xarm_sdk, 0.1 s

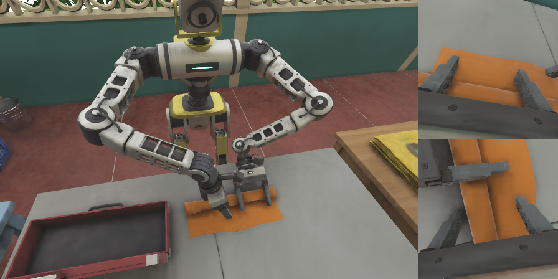R 493 11 29, 15 35 -93, 99 2 17, 80. L 515 114 27, 92 2 -39, 2 -100 0, 85. Base. Camera 735 -98 646, -65 13 -75, 18 98 2
right.set_servo_cartesian([492.8, 11.1, 28.7, 169.7, -19.8, 94.8])
right.set_gripper_position(619)
left.set_servo_cartesian([514.9, 114.2, 26.7, 179.9, -67.3, 1.3])
left.set_gripper_position(659)
base.move(0.0, 0.0, 0.0)

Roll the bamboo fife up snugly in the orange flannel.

right.set_servo_cartesian([498.6, 11.0, 27.7, 169.7, -19.8, 94.7])
left.set_servo_cartesian([523.0, 114.2, 19.8, 179.9, -67.0, 1.3])
